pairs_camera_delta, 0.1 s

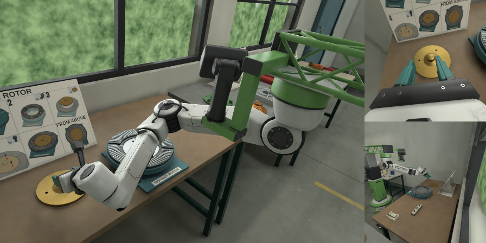R -361 169 786, -68 10 73, 68 -28 68, 52. Base. Camera 700, 13 -86 -49

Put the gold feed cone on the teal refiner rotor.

position x=-22 y=-16 z=+25 rotation rx=-1.1 ry=+8.0 rz=+4.5 | base forward=+0 left=+0 turn_left=+0.0
